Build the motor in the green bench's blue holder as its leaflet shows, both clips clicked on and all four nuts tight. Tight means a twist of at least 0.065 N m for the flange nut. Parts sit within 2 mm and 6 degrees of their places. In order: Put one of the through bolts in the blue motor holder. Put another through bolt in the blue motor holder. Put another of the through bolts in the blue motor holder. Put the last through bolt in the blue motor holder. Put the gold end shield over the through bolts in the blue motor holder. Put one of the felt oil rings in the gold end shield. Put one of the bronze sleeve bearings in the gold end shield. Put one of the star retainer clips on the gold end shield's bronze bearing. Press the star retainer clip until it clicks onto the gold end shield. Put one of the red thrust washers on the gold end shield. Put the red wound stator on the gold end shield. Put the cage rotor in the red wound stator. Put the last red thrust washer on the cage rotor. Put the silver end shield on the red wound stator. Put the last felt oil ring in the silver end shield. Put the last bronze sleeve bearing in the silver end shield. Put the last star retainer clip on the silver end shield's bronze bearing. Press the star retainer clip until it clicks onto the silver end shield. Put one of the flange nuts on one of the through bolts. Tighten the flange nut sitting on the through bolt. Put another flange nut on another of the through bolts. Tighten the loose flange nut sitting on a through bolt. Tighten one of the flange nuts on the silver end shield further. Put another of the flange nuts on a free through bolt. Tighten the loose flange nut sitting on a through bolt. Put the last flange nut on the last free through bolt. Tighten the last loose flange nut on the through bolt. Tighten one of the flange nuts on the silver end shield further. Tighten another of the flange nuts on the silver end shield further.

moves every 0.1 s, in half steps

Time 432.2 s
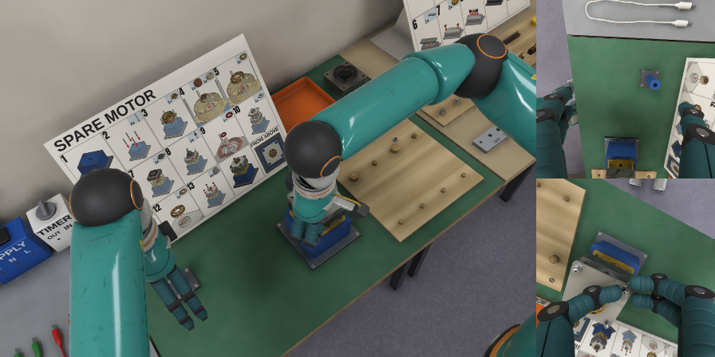C556 R509662336502599510455510411008t500487629i512512630m488513631e569614370 L450650307500600500444500583126t500576646i512426647m488426647e469609237

R500500500500496500500t500505500i500495500m500495500
Rm500495500
Rt500504500i500495500m500495500
R500500500500508500500t500500499i500500499m500499499
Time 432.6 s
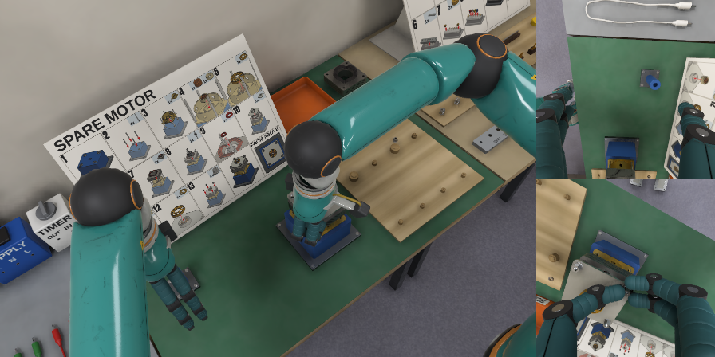C556 R509662336502599510455510411000t500491630i512507630m488510632e569614370 L450650307500600500444500583126t500576646i512426647m488426647e469609237

R499500499502548504500t500502498i500499499m500497498
R497502497502592510500t500504496i500499498m500496496e500486494
R496500496502612513500i500498499m500495497
R494500497502616513500t500505497i500497499m500494497
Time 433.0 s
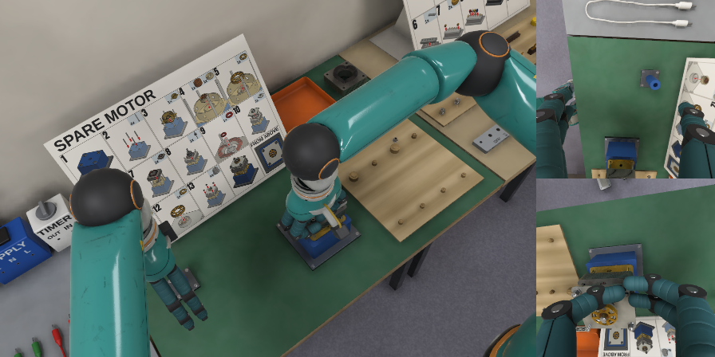C556 R508662335502599511409506458000t500491629i512506629m488510631e569612369 L450650307500600500444500583126t500576646i512426647m488426647e469609237

R494500497501616511500
R493500499502616513500e501482493
R493500502502616513500
R495500503502616513500m500493496
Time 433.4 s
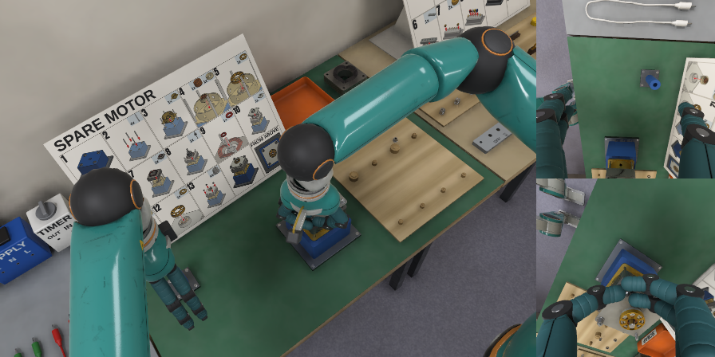C556 R507662335502599510410498542000t500491629i512504628m488510632e569609368 L450650307500600500444500583126t500576646i512426647m488426647e469609237

R496500504502618513500e504484496
R496500504502602510500t500503498m500494497
R499500501500520503500t500501499m500498499
R501500499498434493500t500499500i500501500m500501500
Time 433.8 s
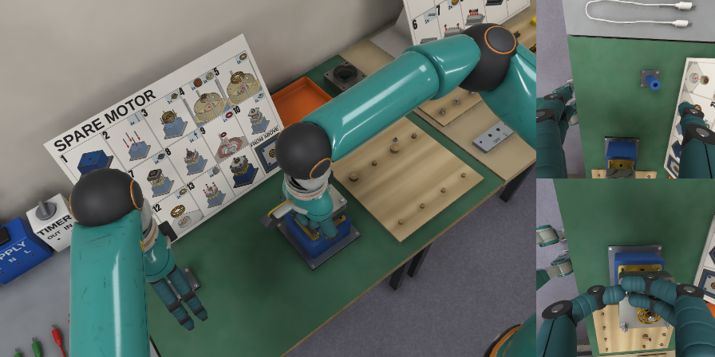C556 R506662335502599510433494574000t500491629i512504628m488510632e569607367 L450650307500600500444500583126t500576646i512426647m488426647e469609237

R505500497498394490500t500498500i500503500m500503500
R505500497498386487500t500496500i500504500m500504500e499512504
R506500500498384487500m500503500
R506500500498384487500
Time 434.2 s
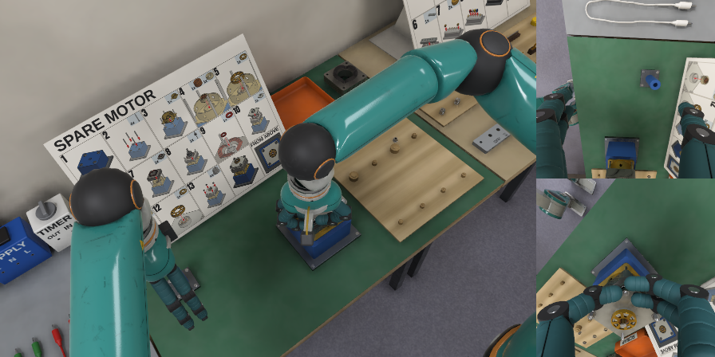C556 R507662335502599510400502498006t500487629i512507628m488514632e569610368 L450650307500600500444500583126t500576646i512426647m488426647e469609237

R506500500498386487500i500504501m500500499e503508505
R506500500498386487500m500499499
R506500503497386489500i500504502
R504500504497392489500t500504501i500497502m500495500
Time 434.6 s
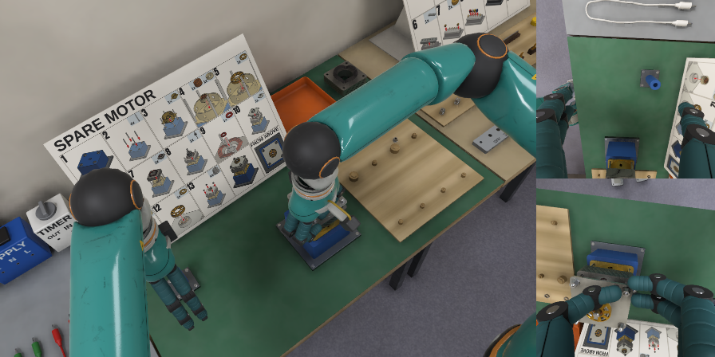C556 R509662335502599510436509424007t500487629i512511630m488513631e569613370 L450650307500600500444500583126t500576646i512426647m488426647e469609237

R503500503498432493500t500505501m500495500
Ri500495500m500495500
R500500500t500504500i500495500m500495500
R500500500500500500500t500501498i500499499m500498499
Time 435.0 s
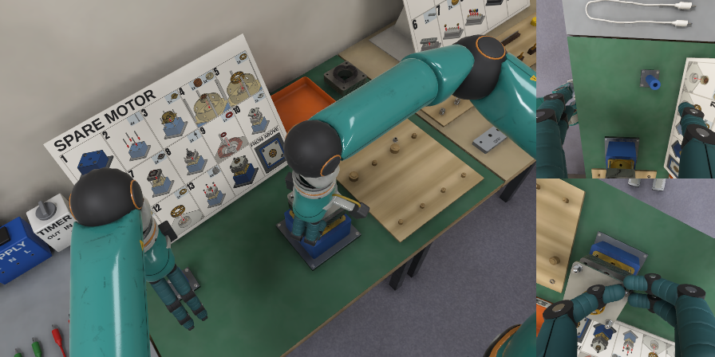C556 R509662336502599510453510412000t500490631i512505631m488509632e569615370 L450650307500600500444500583126t500576646i512426647m488426647e469609237

Rt500503496i500499498m500497497
Rt500505495i500498497m500495496
hold
R500500500501508501500t500505497i500498499e498490496
